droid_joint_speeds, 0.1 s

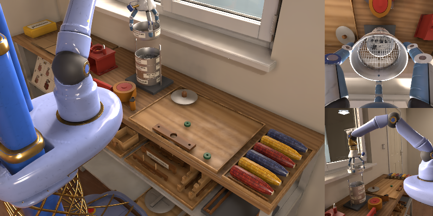R joints -31 38 -18 73 12 71 -48, 575 187 1034, 0 -1 -100, 49 87 -1, 118, tips 0 -67 148, 58 33 148, -58 33 148. Torso joints 556. Base. Camera -382 -800 1591, 59 55 -59, 68 -74 -2

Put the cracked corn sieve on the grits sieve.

[-0.01, 0.09, 0.02, -0.03, 0.02, -0.06, 0.03, 0.28, 0.000, 0.000, 0.000, 0.000, 0.000, 0.000, 0.000, 0.000, 0.000, 0.001, 0.000, 0.000, 0.00]
